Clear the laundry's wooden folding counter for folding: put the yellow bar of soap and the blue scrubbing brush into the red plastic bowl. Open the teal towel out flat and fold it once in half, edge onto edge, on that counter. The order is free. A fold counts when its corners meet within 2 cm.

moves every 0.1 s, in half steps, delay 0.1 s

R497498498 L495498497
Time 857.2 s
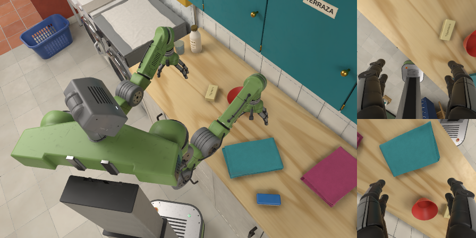C555 R544782440500600500402500518126t518426647i518574647m482574647r482426647e490747392 L452766510500600500598500482126t518574647i518426647m482426647r482574647e409728450

R499502487500506500500t500506500i500494500m500494500r500506500 L481498499500498500500
R508508474500514500500t500512500i500489500m500489500r500511500 L464500507500494500500
R519516460500524500500t500511500i500489500m500489500r500511500 L445500518500490500500e473496508
R524522449500532500500t500509499i500490499m500490499r500510499 L428502524500486500500e463488509
R526524440500536500500t500506500i500489500m500489500r500511500 L420502526500484500500e457488507
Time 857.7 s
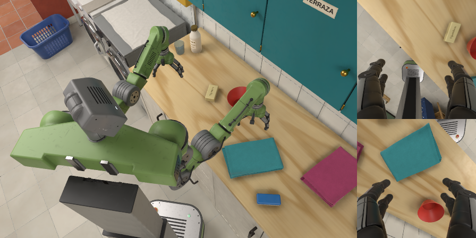C555 R546784436500600500404500528110t518437647i518563647m482563647r482437647e490748390 L446767512500600500599500486126t518574647i518426647m482426647r482574647e406728450

R526524436501536498500t500505500i500490500m500490500r500510500 L417502524500484500500e453492505
R526526433498538499500t500505500i500495500m500495500r500505500 L413500522500484500500e456502509
R524526432498538499500t500506500i500497500m500497500r500503500e506514492 L413502519500482500500e457508510
R522526431498538499500t500502501i500490500m500490500r500510500 L414502517500482500500
R520526427501538498500t500498500i500499500m500499500r500501500 L415502515500484500500
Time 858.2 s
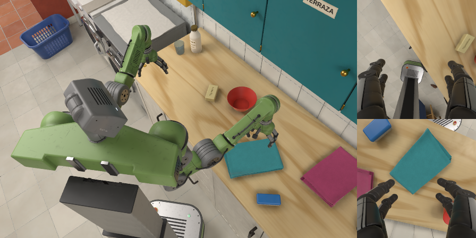C555 R555791417500600500421500561087t518448647i518551647m482551647r482449647e491755384 L422767520500600500600500503126t518574647i518426647m482426647r482574647e394728452

R518528423500538500500t500501500i500499500m500499500r500501500 L413502512499484502500
R515526423498536499500t500503500i500504500m500504500r500496500e497516476 L414502510499484502500
R513526422498536499500t500503500 L415502505500484500500
R511524423498538499500 L414502503500484500500
R507526421500538500500e494516477 L415502501502484501500
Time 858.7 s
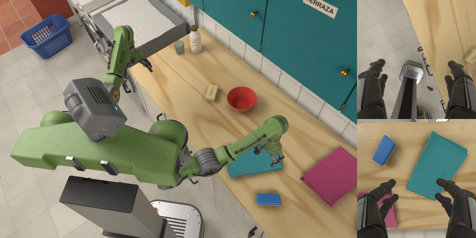C555 R559799398500600500446500584085t518449647i518550647m482550647r482450647e490761377 L400768523501600500598499518126t518574647i518426647m482426647r482574647e382730452

R505526421500538500500e491510477 L416502499499484502500
R500526421498538499500e490510479 L416502497499484502500
R499526422498538499500e487512479 L415502494500482500500
R495526422498538499500 L416504492500482500500
R492524422500536500500 L417502490500484500500e463496490
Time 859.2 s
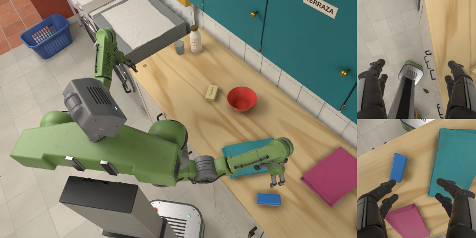C555 R560806377500600500479500598085t518449647i518550647m482550647r482450647e487765370 L378769523501600500595499533126t518574647i518426647m482426647r482574647e371731450

R491524427500534500500 L422502487499486502500
R490524436498532499500 L430502487499486502500
R491518448497526501500 L445502489500488500500
R493512464499518502500 L462500492500492500500
R496506481500510500500 L480500494
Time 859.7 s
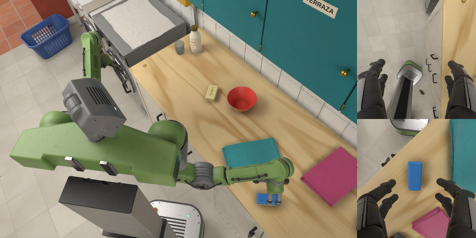C555 R558812361500600500507500600085t518449647i518550647m482550647r482450647e484769366 L361770520501600500590499544126t518574647i518426647m482426647r482574647e363732447

hold
hold
hold
hold
hold
L497498498
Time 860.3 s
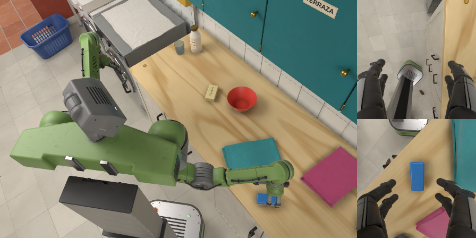C555 R558813359500600500510500600085t518449647i518550647m482550647r482450647e484770365 L360770520500600500590500545126t518574647i518426647m482426647r482574647e362732447

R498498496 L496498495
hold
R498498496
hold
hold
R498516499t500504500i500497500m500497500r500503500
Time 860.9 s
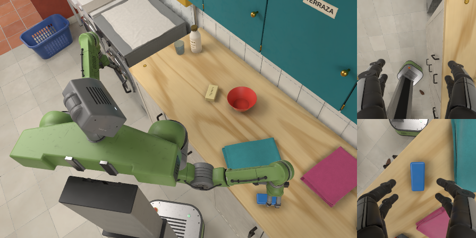C555 R558813359500600500510500600085t518449647i518550647m482550647r482450647e484770365 L359770520500600500590500545126t518574647i518426647m482426647r482574647e362732447

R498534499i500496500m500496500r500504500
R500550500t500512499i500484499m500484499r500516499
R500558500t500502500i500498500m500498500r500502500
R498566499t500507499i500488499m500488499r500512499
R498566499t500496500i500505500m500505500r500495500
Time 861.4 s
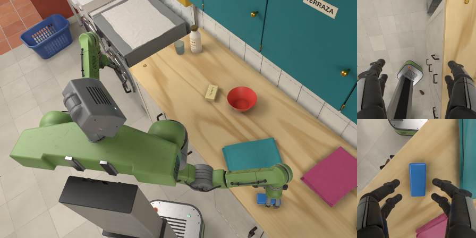C555 R558823359499600500510500600066t518458647i518541647m482541647r482459647e483775365 L359770520500600500590500545126t518574647i518426647m482426647r482574647e362732447

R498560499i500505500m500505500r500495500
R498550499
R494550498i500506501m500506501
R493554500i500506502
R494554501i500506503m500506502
